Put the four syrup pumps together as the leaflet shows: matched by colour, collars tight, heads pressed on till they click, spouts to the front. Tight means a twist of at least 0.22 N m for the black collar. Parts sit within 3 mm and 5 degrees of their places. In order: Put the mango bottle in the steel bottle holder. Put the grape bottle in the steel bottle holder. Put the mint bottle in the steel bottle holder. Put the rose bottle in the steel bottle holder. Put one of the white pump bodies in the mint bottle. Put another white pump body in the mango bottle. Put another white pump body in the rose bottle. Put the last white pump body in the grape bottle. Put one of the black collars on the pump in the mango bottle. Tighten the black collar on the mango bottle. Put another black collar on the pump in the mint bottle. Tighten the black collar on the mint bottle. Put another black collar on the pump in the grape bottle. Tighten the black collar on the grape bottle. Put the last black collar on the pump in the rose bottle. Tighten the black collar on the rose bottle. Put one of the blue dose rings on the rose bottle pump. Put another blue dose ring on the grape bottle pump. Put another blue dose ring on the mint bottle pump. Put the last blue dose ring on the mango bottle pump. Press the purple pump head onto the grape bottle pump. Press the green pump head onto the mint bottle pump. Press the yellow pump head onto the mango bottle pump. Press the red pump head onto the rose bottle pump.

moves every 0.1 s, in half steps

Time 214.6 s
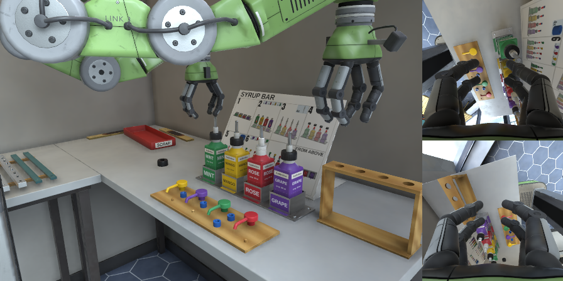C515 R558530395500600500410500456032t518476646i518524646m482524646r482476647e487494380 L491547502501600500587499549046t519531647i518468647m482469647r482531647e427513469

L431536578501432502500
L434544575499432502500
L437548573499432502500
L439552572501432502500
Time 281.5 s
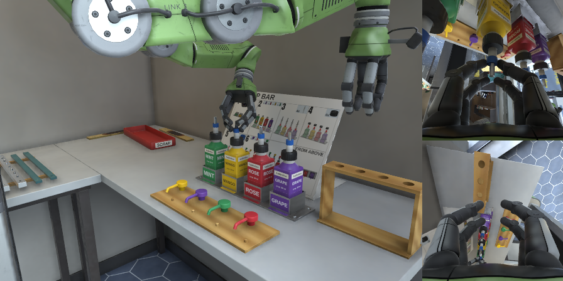C515 R574530416500600500435500424029t518478647i518522647m482523647r482478647e503487390 L517554488480575437595500470014t518514647i518483647m482488646r482510646e463493491

L496494499t500501500i500499500m500499500r500501500
Lt500502500i500499500m500498500r500502500
L496496499t500502500i500498500m500497500r500503500
Lt500503500i500497500m500497500r500503500
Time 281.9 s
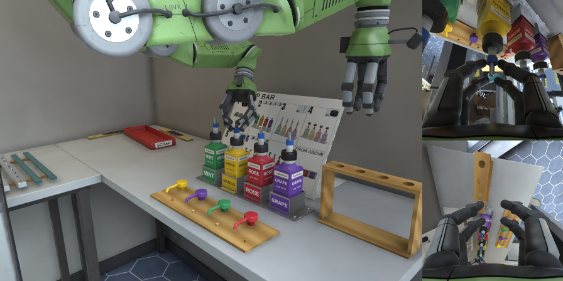C515 R574530416500600500435500424029t518478647i518522647m482523647r482478647e503487390 L517554488480575437595500470018t518515647i518481647m482486646r482511646e463493491

Lt500506499i500495499m500494500r500507500
Lt500507499i500495499m500493500r500509500
Li500498500r500508501
Lt500502500r500506501
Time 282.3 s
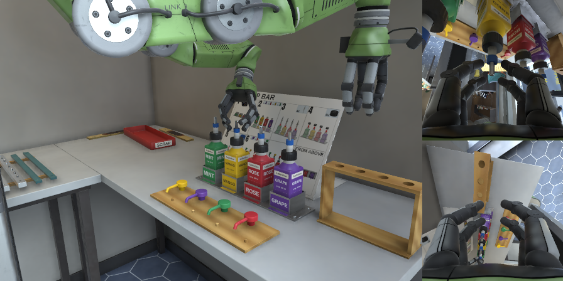C515 R574530416500600500435500424029t518478647i518522647m482523647r482478647e503487390 L517553488480575437595500470028t518522646i518477647m482481646r482518646e463493491

L496494501t500502500i500499500m500496500r500505501
L496472499t500507500i500493499m500491500r500509500
L496452499502498501500r500508500
L495448496507490506500i500494500
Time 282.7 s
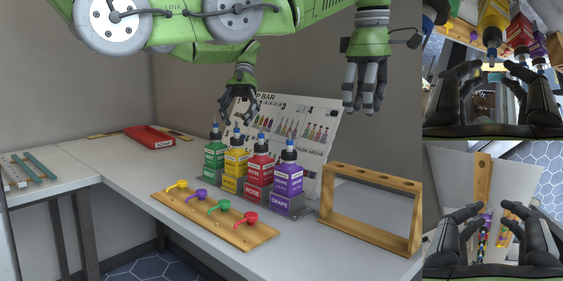C515 R574530416500600500435500424029t518478647i518522647m482523647r482478647e503487390 L517548489480575437595500470039t518528646i518472646m482472646r482527647e462490490

L493456496511480514500
L490468491520464525500
L484478483528450533500
L471488471531440536500
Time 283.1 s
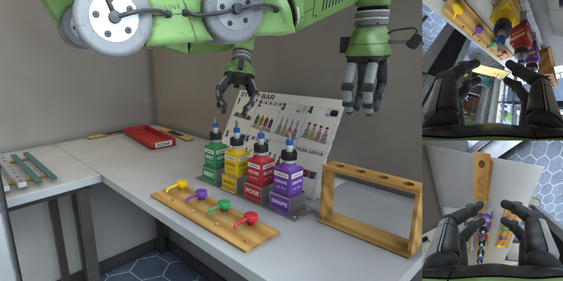C515 R574530416500600500435500424029t518478647i518522647m482523647r482478647e503487390 L516541487483581444598519498043t518530646i518470647m482470646r482530647e457487486

L459498461534436535500
L454516457532434532500e442532450
L453534461531432530500e443534454
L453550468529430527500e443542458
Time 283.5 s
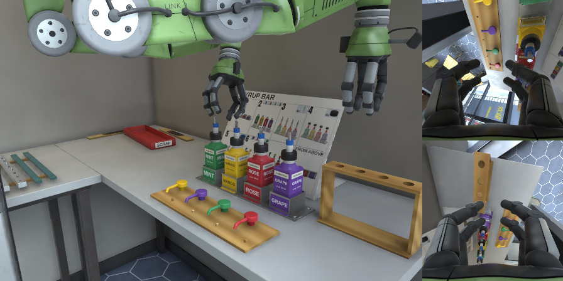C515 R574530416500600500435500424029t518478647i518522647m482523647r482478647e503487390 L508543480487589456583534544044t518530646i518470647m482470646r482530647e443494475

L456558472528430525500
L461562476527430522500
L465562477526428518500
L468564482525426514500
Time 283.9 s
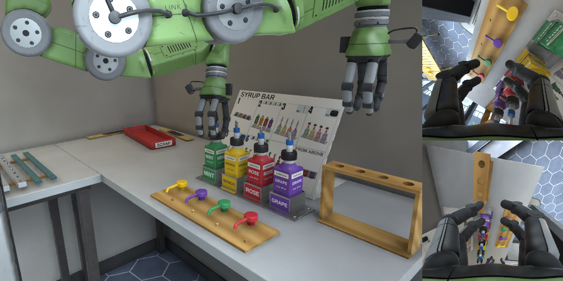C515 R574530416500600500435500424029t518478647i518522647m482523647r482478647e503487391 L499558474491596473535529589044t518530646i518470647m482470646r482530647e431508467

L470564487526424512500
L478566489524424509500
L485568494523424507500
L491568495522424502500
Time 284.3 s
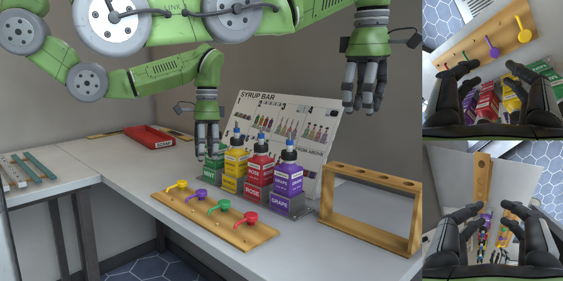C515 R574530416500600500435500424029t518478647i518522647m482523647r482478647e503487391 L494573472496599487479512597044t518530646i518470647m482470646r482530647e422519462

L493566496521426500500
L494554498518440497500
L496540499512458495500
L496528499507478498500
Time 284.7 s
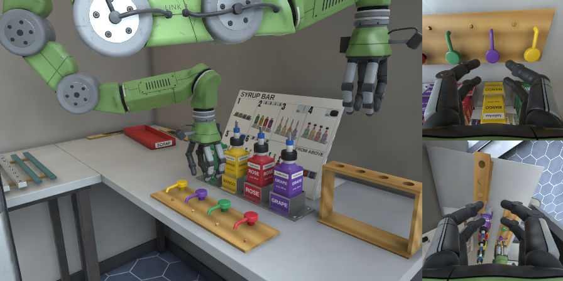C515 R574530416500600500435500424029t518478647i518522647m482523647r482478647e503487391 L494585472500600499439500579044t518530646i518470647m482470646r482530647e417525460

L496520499502492499500
L498514499
L498506499
hold
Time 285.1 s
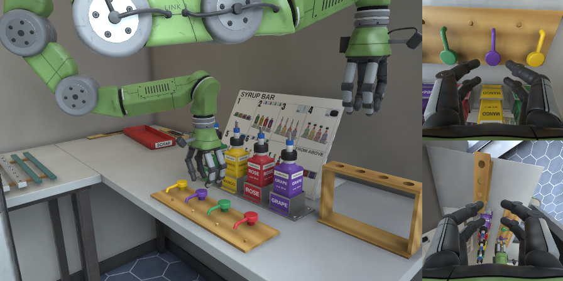C515 R574530416500600500435500424029t518478647i518522647m482523647r482478647e503487391 L494588472500600500436500577044t518530646i518470647m482470646r482530647e417526460

hold
L499516502e506516502
L501534504
L499538502500498500500
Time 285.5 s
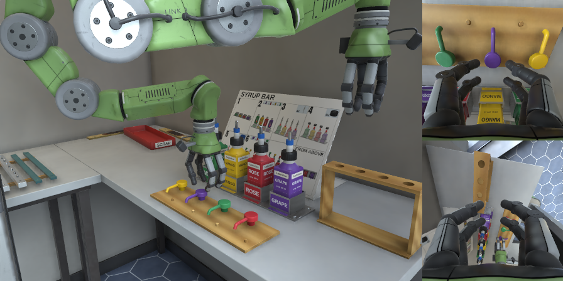C515 R574531416500600500435500424029t518478647i518522647m482523647r482478647e503488391 L494593472500600500436500577044t518530646i518470647m482470646r482530647e417528460

L499530502
L496520499
L498504499
hold
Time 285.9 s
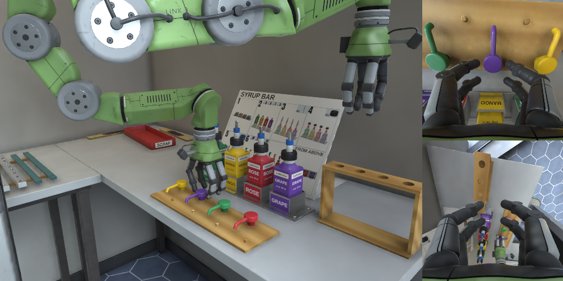C515 R574530416500600500435500424029t518478647i518522647m482523647r482478647e503488391 L494597472500600500436500576044t518530646i518470647m482470646r482530647e418529460

hold
L498500499t500495500i500506500m500505500r500495500
L500502500t500489500i500511500m500510500r500489500
Lt500489500i500512500m500511500r500488500
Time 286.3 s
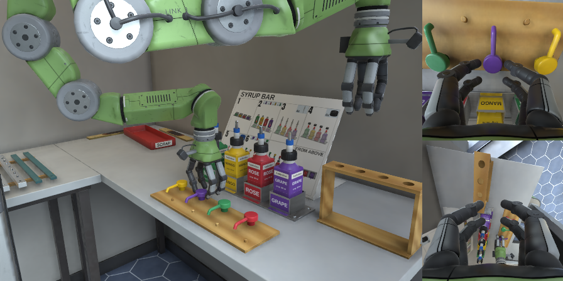C515 R574530416500600500435500424029t518478647i518522647m482523647r482478647e504488391 L494597472500600500436500576035t518525646i518474647m482474646r482526647e418529460

L498502501t500497499i500505499m500504499r500496499
Lt500489496i500518493m500515495r500485494
L496500499t500478490i500533484m500528487r500472486
L498484499t500472486i500540478m500535481r500465480
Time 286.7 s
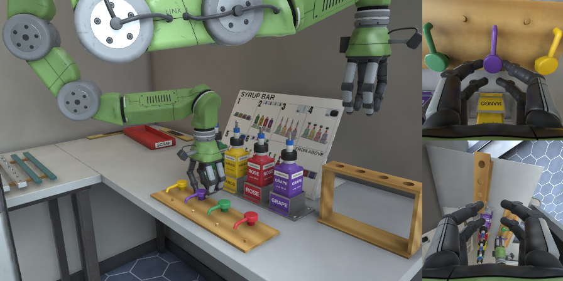C515 R574530416500600500435500424029t518478647i518522647m482523647r482478647e504488391 L494597472500600500436500576027t518522646i518478646m482490642r482509642e418529460

L502466499m500524486r500476486
L517446492t500470486i500541478m500522488r500479488
L536430485
L552418480499502502500
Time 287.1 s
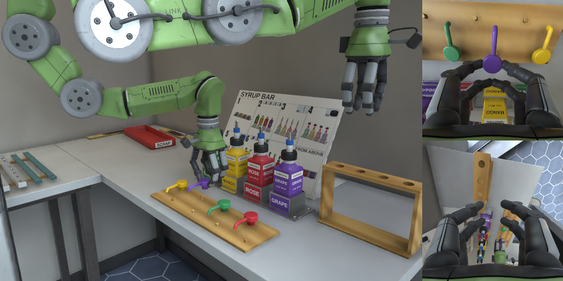C515 R574530416500600500435500424029t518478647i518522647m482523647r482478647e504488391 L498587471501600500436500576026t518520645i518478646m482495640r482505640e421527460

L563410479
L569406477t500473488i500540479m500520488r500480489
L567408476t500474488i500539480m500519489r500481489
L567408476t500475489i500538481m500518490r500482490
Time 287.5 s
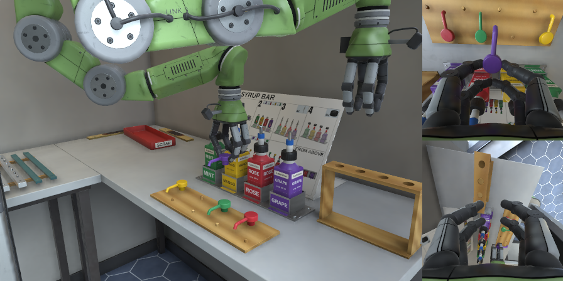C515 R574530416500600500435500424029t518478647i518522647m482523647r482478647e504488391 L513567466500600500436500577026t518520646i518478646m482495641r482505640e437519460

L571408479i500537482m500517491r500483491
L576412483498502499500t500475490i500536483m500516491r500484491
L581418488t500476490
L588434497
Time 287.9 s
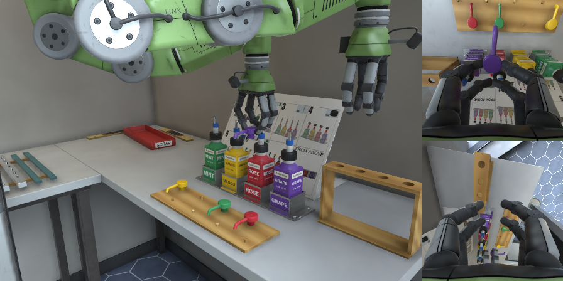C515 R574530416500600500435500424029t518478647i518522647m482523647r482478647e503488391 L530548462499600500437500577026t518520646i518478646m482494641r482505641e455505459

L591450504501500498500t500477490i500535484m500515492r500485492
L577468508t500478491i500533485m500514493r500486493
L556486508m500513493r500487493
L529502507i500532486r500488494
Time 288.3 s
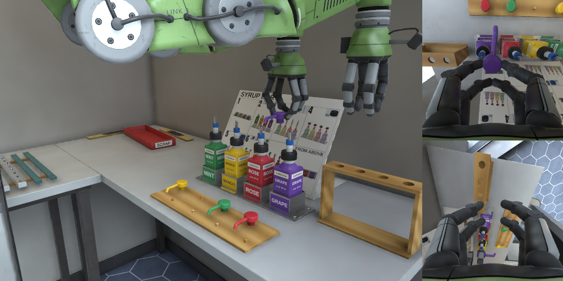C515 R575531416500600500435500424029t518478647i518522647m482523647r482478647e503488391 L547541462499600500437499577026t518520646i518478646m482494641r482505641e471493460

L510508503t500479492m500512494
L499508502
L498504501i500531487
L496504501m500511494r500489494
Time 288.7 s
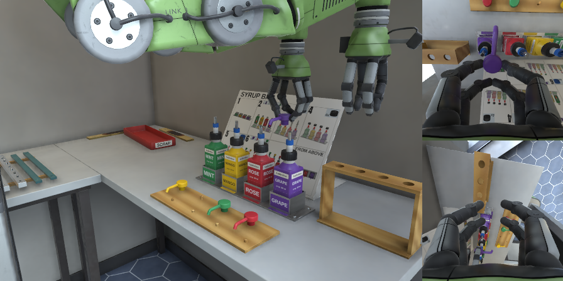C515 R574530416500600500435500424029t518478647i518522647m482523647r482478647e503488390 L549543463500600500437500577026t518521646i518478646m482494641r482505641e473492460

hold
Lt500481492i500529488m500510495r500490495
Lm500509495r500491495
Lt500481493i500528489r500491496
Lm500509496
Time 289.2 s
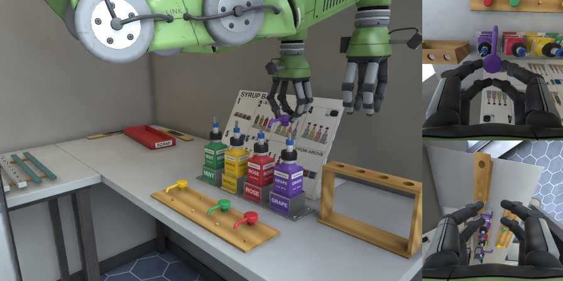C515 R574530416500600500435500424029t518478647i518522647m482523647r482478647e503488390 L549543463500600500437500577026t518521646i518478646m482494641r482505641e472493460

L495496503
hold
Lt500482493i500527489m500508496r500492496
Li500526490r500493497
Lt500483494m500507497r500494497
Li500525490m500506497
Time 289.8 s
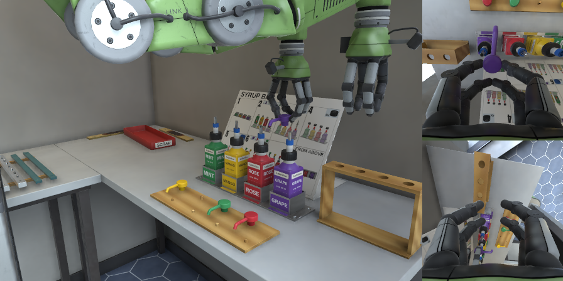C515 R574530416500600500435500424029t518478647i518522647m482523647r482478647e503488391 L549543463500600500437500577026t518521647i518478647m482494642r482505641e472493460

L498500491500498500500t500484494
L505506474500492500500
L507510471500490500500i499524491r500495498
L503516482i499524491m500505497
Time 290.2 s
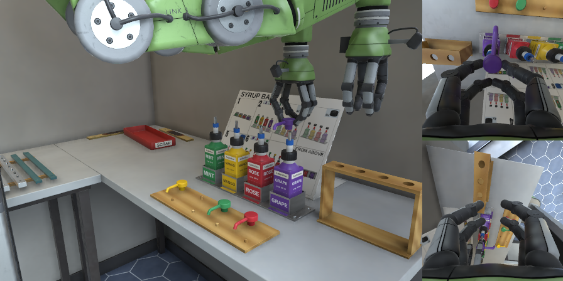C515 R574530416500600500435500424029t518478647i518522647m482523647r482478647e503488390 L551545458500600500433500574027t518521647i518478647m482493642r482505641e474492458

L500518494501496498500i499524491
L496516499i499524491
L495518503
L493522502
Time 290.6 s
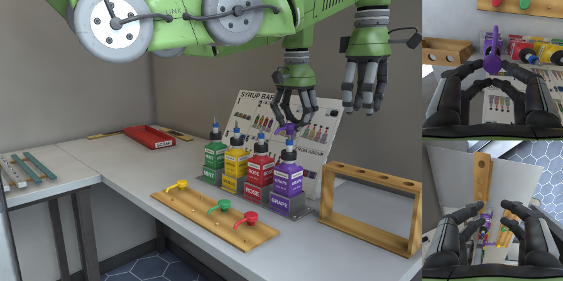C515 R574530416500600500435500424029t518478647i518522647m482523647r482478647e503488391 L551548458501600500432500573027t518521646i518478646m482493641r482505641e474493458

L494520500
Lt501483494i499525491m500507497r500494497
Lt501483493i499526490r500493496
L496510501
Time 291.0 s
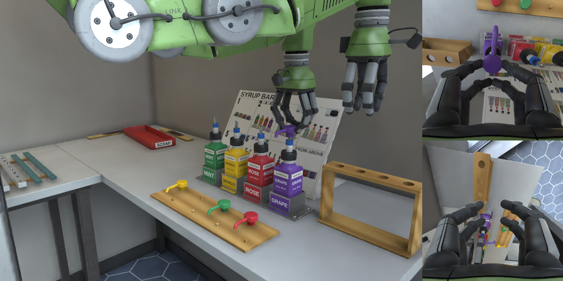C515 R574530416500600500435500424029t518478647i518522647m482523647r482478647e503488391 L551549458500600500432500573026t519521646i518478646m482493642r482505641e474494458

hold
Lt500491497i499513496m500504498r500497498
L494506500t500500501i500500501m500501500r500500501
L494504500t500501500i500499500m500499500r500501500
L496502501t500501500i500498500m500498500r500501500
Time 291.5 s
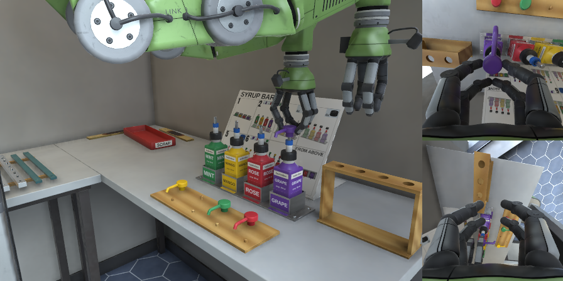C515 R574530416500600500435500424029t518478647i518522647m482523647r482478647e503488391 L551550458500600500432500573030t519523647i518476647m482493642r482506642e473494458

L496496501t500501500i500499500m500498500r500502500
L495492503t500502500i500498500m500497500r500503500
Lt500509500i500492500m500485503r500516503
L496496501m500483504r500518504
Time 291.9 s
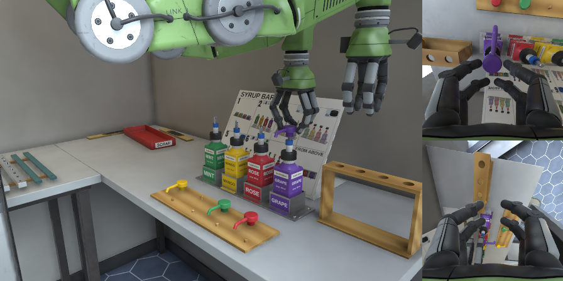C515 R574530416500600500435500424029t518478647i518522647m482523647r482478647e503488391 L551549458500600500432500573040t519528647i518472647m482484643r482514643e473494458

Lt500504500i500495500m500484504r500517504
Li500500499m500490502r500511503
L496498501i500502500
Lr500504501
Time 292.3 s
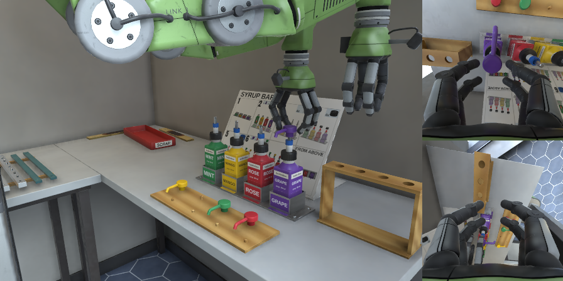C515 R574530416500600500435500424029t518478647i518522647m482523647r482478647e503488391 L551549458500600500432500573044t519530647i518470647m482472646r482528647e473494458

Lm500498500r500502500
L496486501
L496466501
L484458499500502500500
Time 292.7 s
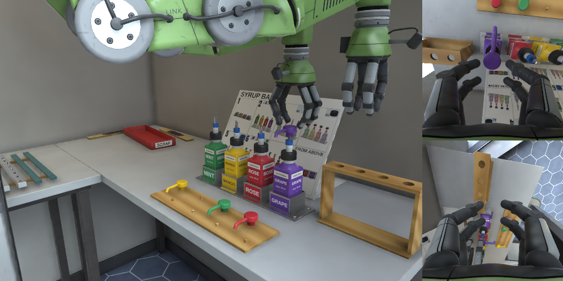C515 R574530416500600500435500424029t518478647i518522647m482523647r482478647e503488391 L551546458500600500432500573043t519530647i518470647m482470646r482530647e473493458

L459466498500504500500
L427482499499504502500
L398500499499506502500
L386528498499508502500
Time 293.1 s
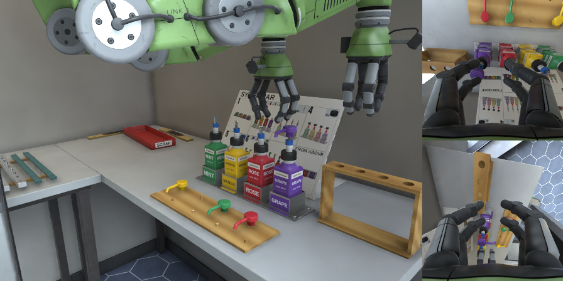C515 R574530416500600500435500424029t518478647i518522647m482523647r482478647e503488391 L534542458501600500435501576043t519530647i518470647m482470646r482530647e462500458

L393562496499510502500e407560498
L409590492501508502500e413562497
L422606488501506502500
L437612488
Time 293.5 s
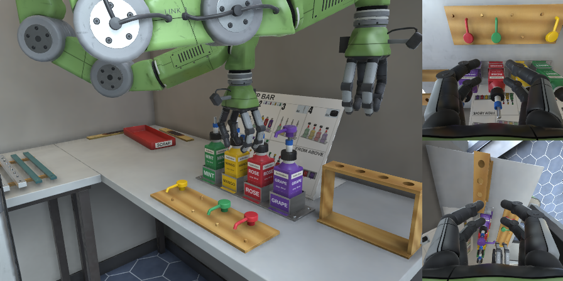C515 R574530416500600500435500424029t518478647i518522647m482523647r482478647e504488391 L516562456501600500440500580043t519530647i518470647m482470646r482530647e441515457

L448614491499500502500
L460608493
L476592495
L488566499
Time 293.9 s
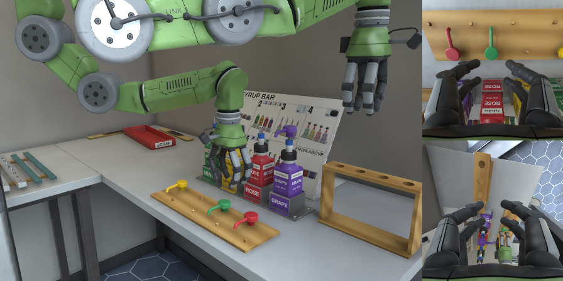C515 R574530416500600500435500424029t518478647i518522647m482523647r482478647e503488391 L509584454499600500439499579043t519530647i518470647m482470646r482530647e432524457

L494540498
L498520499
L500508500
L498504501
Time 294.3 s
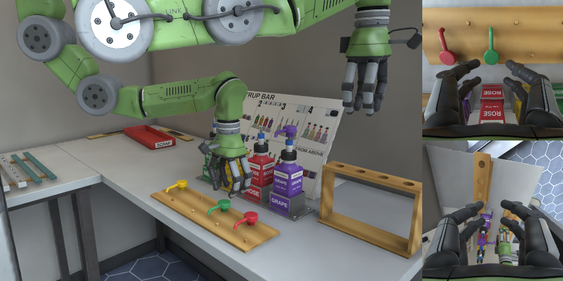C515 R574530416500600500435500424029t518478647i518522647m482523647r482478647e503488391 L509589454500600500439500579043t519530647i518470647m482470646r482530647e432525457

hold
hold
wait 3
L500500500
hold
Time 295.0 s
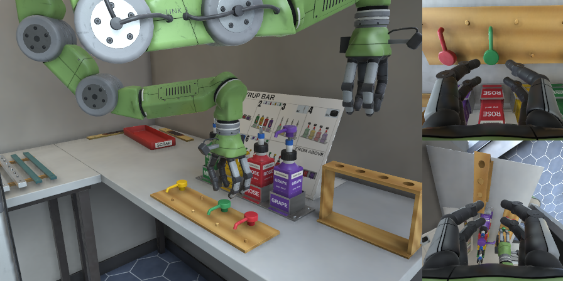C515 R574530416500600500435500424029t518478647i518522647m482523647r482478647e503488391 L509589454500600500439500579043t519530647i518470647m482470646r482530647e432525457

hold
hold
L499514498500496500500
L501532496500492500500
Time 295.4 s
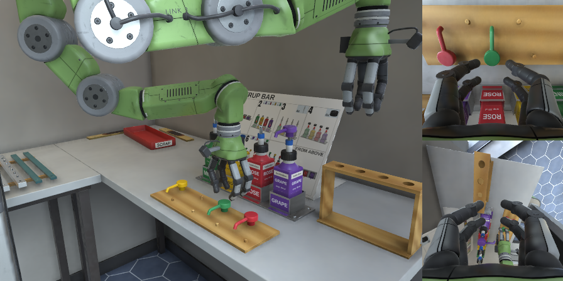C515 R574530416500600500435500424029t518478647i518522647m482523647r482478647e503488391 L509591454500600500438500578043t519530647i518470647m482470646r482530647e432526457

L501536498
L500530500
L496520501
hold
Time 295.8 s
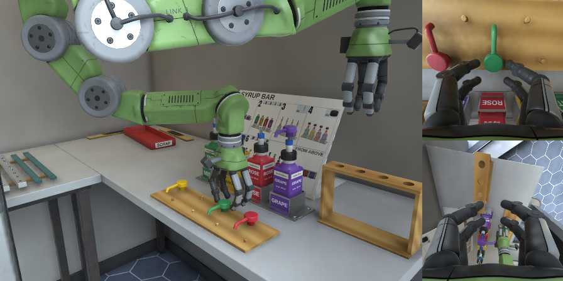C515 R574530416500600500435500424029t518478647i518522647m482523647r482478647e503488391 L510597454499600500437500577043t519530647i518470647m482470646r482530647e433526457

hold
L498498499
Lt500497500i500503500m500502500r500497500
Lt500491500i500509500m500508500r500492500
L498500501t500488500i500512500m500511500r500488500
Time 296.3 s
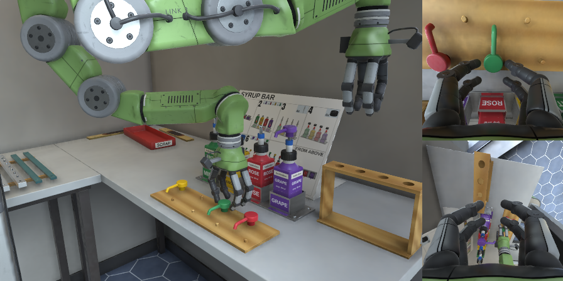C515 R574530416500600500435500424029t518478647i518522647m482523647r482478647e503488391 L510597454500600500437500577038t519527647i518473647m482472646r482527647e433526457

L498502501t500494500i500506500m500510500r500493500
Lt500500499i500501500m500504501r500495500
L498502499t500497499i500504499m500501500
Lt500486495i500519493m500513494r500484494
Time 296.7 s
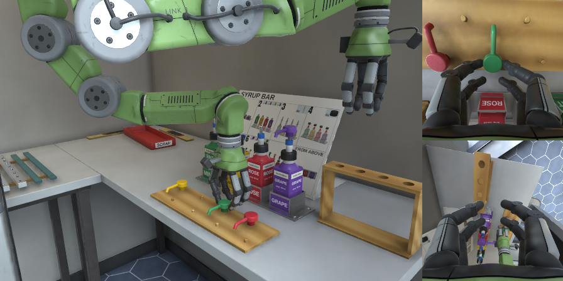C515 R574530416500600500435500424029t518478647i518522647m482523647r482478647e503488391 L510597454500600500437500577030t519523647i518477647m482480647r482519647e433526457

L498486501t500475490i500533485m500528486r500471486
L496464505t500468485i500542477m500535479r500464478
L497440518t500471486i500540478m500523487r500477486
L496426534t500474488i500537481m500517491r500483490
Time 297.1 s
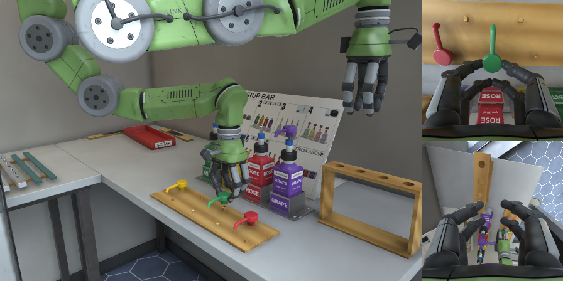C515 R574530416500600500435500424029t518478647i518522647m482523647r482478647e503488391 L510590456500600500437500577026t519520646i518478647m482494640r482504640e432526457

L496412551t499477490i500535484m500514494r500486493
L495404561t499478491i500533485m500513494r500488494
L497400566t500479492i500531487m500511495r500489495
L499402568t500480493i500529488m500510496r500490496
